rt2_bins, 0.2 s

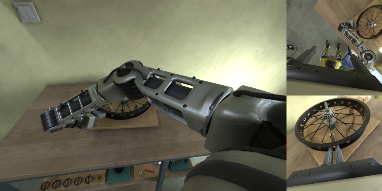R 539 -158 71, 26 -76 -60, -95 -32 0, 9. L 401 48 510, 0 0 -100, 0 -100 0, 110. Base. Head -39 39. Camera 107 -54 507, 60 -49 -63, -63 -77 0

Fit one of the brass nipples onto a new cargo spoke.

0 128 128 128 127 127 127 208 128 128 128 128 128 128 0 128 128 128 128 128
